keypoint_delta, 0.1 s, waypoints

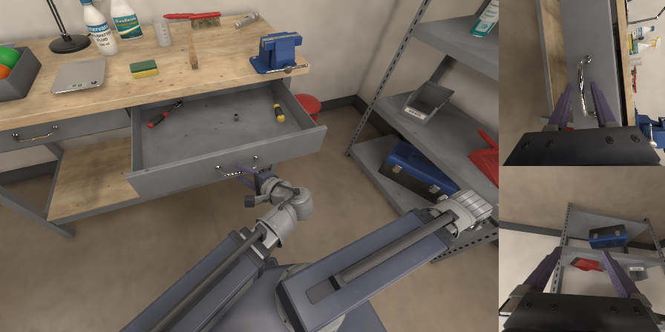R 646 637 300, 59 77 27, -41 0 91, 80. L -31 550 405, -62 40 68, -12 -90 42, 34. Camera 1348, 0 79 62, 100 0 0

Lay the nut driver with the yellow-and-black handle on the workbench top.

R500500500 L503498496500501500500501499
